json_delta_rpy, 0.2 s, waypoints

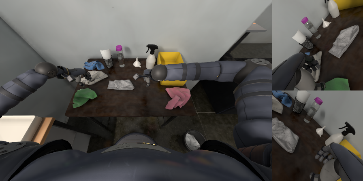R 500 -70 813, 0 0 -100, 99 17 0, 40, tips 15 19 124, 21 74 125, 4 75 125, -13 75 122, -28 77 109. L 497 336 817, -1 0 -100, -91 41 1, 39, tips 15 -20 125, 21 -74 126, 4 -74 126, -13 -75 122, -27 -77 110. Base. Head 0 57. Camera 120 0 1301, 54 0 -84, 0 -100 0

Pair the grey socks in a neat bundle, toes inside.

{"right": {"position": {"x": 0.2, "y": 0.0, "z": -0.1}, "thumb": {"thumb_x": 0.1, "thumb_y": -0.2, "thumb_z": 0.0}, "index": {"index_x": 0.0, "index_y": -0.3, "index_z": 0.0}, "middle": {"middle_x": 0.0, "middle_y": 0.1, "middle_z": 0.0}, "ring": {"ring_x": 0.0, "ring_y": -0.1, "ring_z": 0.0}, "little": {"little_x": 0.1, "little_y": 0.2, "little_z": 0.0}}, "left": {"position": {"x": 3.2, "y": -21.9, "z": -0.2}, "rotation": {"roll": 0.0, "pitch": 0.0, "yaw": -5.0}, "thumb": {"thumb_x": 0.1, "thumb_y": -0.3, "thumb_z": 0.0}, "index": {"index_x": 0.0, "index_y": 0.4, "index_z": 0.0}, "middle": {"middle_x": 0.0, "middle_y": 0.4, "middle_z": 0.0}, "ring": {"ring_x": 0.0, "ring_y": -0.1, "ring_z": 0.0}, "little": {"little_x": 0.1, "little_y": -0.2, "little_z": 0.0}}}
